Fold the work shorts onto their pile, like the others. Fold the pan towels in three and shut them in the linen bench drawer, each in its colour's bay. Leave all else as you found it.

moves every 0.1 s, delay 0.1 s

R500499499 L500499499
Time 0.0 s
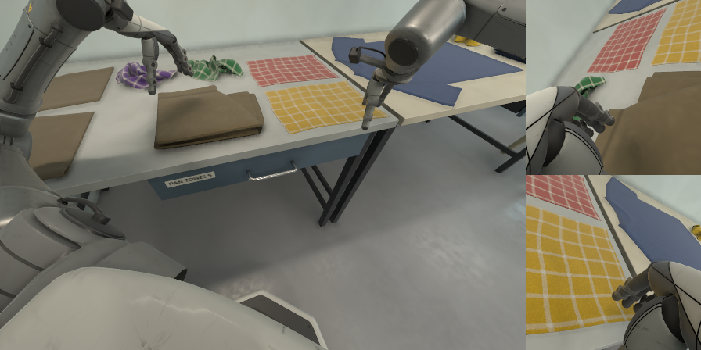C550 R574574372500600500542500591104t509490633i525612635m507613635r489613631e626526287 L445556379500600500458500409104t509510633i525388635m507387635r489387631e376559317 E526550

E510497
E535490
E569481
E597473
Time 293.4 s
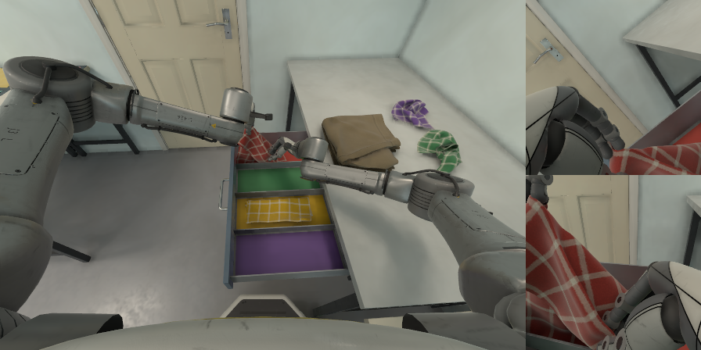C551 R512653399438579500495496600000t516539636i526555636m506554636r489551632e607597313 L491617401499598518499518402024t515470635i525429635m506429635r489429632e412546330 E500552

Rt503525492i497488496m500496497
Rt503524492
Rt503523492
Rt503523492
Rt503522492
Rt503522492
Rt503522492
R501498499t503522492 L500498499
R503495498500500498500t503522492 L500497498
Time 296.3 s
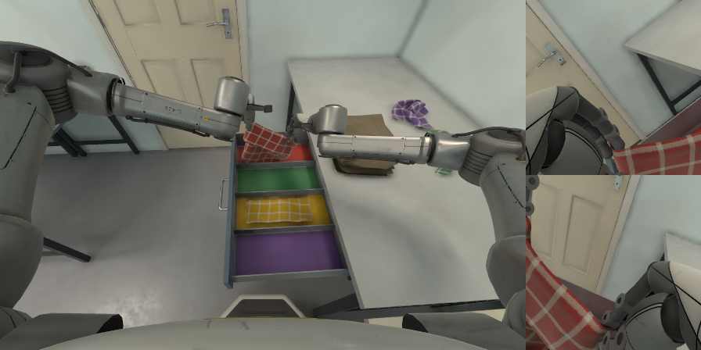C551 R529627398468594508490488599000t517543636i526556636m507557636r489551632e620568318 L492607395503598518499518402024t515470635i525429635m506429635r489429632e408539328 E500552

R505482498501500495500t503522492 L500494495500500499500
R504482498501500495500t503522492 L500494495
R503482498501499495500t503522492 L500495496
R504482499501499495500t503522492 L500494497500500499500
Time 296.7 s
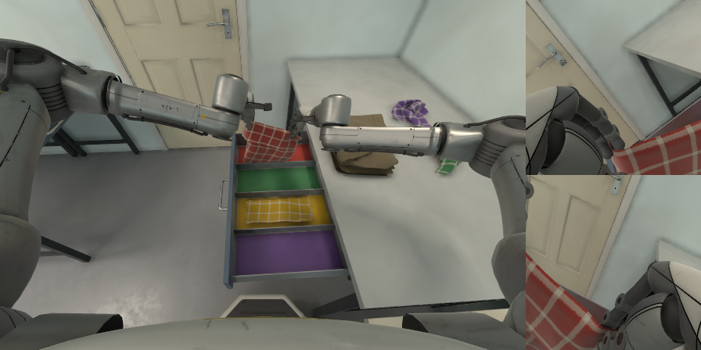C551 R532620398475596511489486598000t517543636i526556636m507557636r489551632e621562318 L492605394504598518499518402024t515470635i525429635m506429635r489429632e407538328 E500552

R504483499501500494500t503522492e498484504 L499494496
R502482499502500494500t503522492e498482504 L499494495
R502482499502499495500t503522492 L499494495
R502482499501499495500t503522492 L500493496500501499500
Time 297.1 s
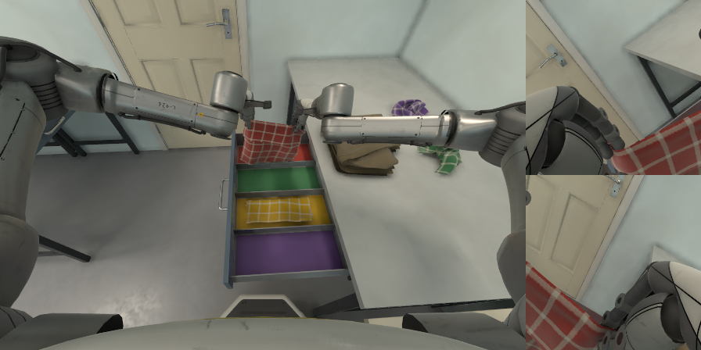C551 R534612398483598513487485598000t517543636i526556636m507557636r489551632e621555319 L492603392505598518499518402024t515470635i525429635m506429635r489429632e406537327 E500552

R502483499501500494500t503522492 L500493496
R502483499502500494500t503522492 L500494496500500499500
R501484499501500495500t503522492 L500494496
R501486498501499496500t503522492 L501495496
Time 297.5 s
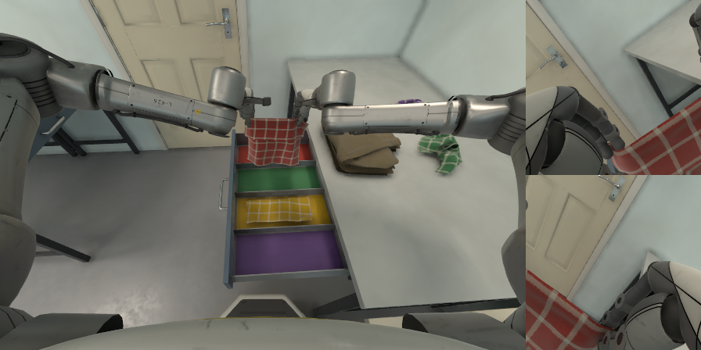C551 R535605398490598515485483597000t517543636i526556636m507557636r489551632e621549320 L492600391506598518499518402024t515470635i525429635m506429635r489429632e405536327 E500552

R500489498501499497500t503522492 L500496497
R501492499501500498500t503522492 L500497498
R500495499t503522492
Rt503522492
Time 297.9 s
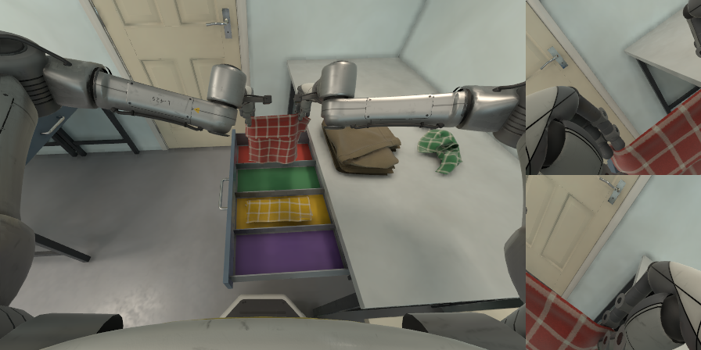C551 R536600398494598517484483597000t517543636i526556636m507557636r489551632e620545321 L492599390506598518499518402024t515470635i525429635m506429635r489429632e405535326 E500552

Rt503522492
Rt503522492 L499499498
Rt503522492
Rt503522492
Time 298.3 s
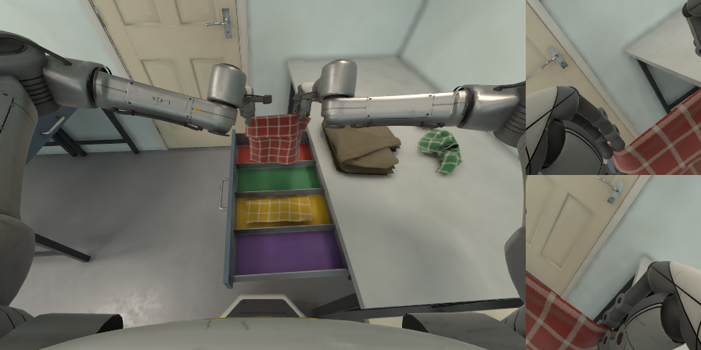C551 R536600398495598517484483597000t517543636i526556636m507557636r489551632e620545321 L492599390506598517499518402024t515470635i525429635m506429635r489429632e405535326 E500552

Rt503522492
Rt503522492
Rt503522492
Rt503522492
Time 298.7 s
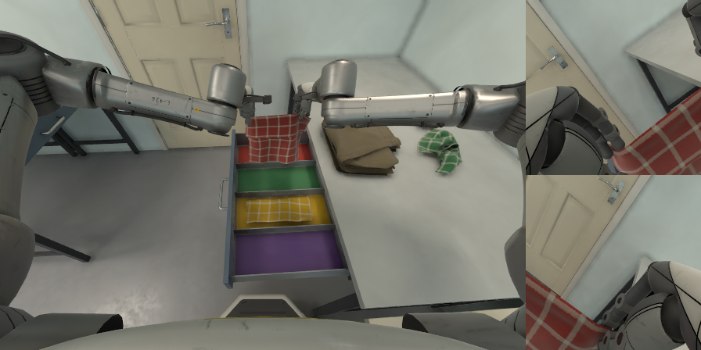C551 R536600398495598517484483597000t517543636i526556636m507557636r489551632e620545321 L492599390506598517499518402024t515470635i525429635m506429635r489429632e405535326 E500552

Rt503522492
Rt503522492
Rt503522492
Rt503522492
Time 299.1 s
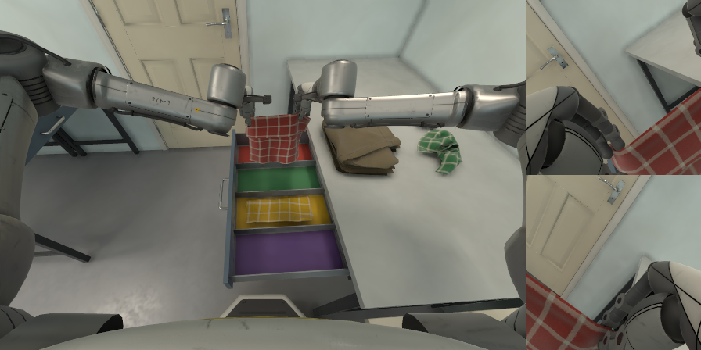C551 R536600398494598517484483597000t517543636i526556636m507557636r489551632e620545321 L492599390506598517499518402024t515470635i525429635m506429635r489429632e405535326 E500552

Rt503522492
Rt503522492 Li500501500
R500500498t503522492 L500500498
R500501496t503522492 L500502497
R500503494t503522492 L499504494
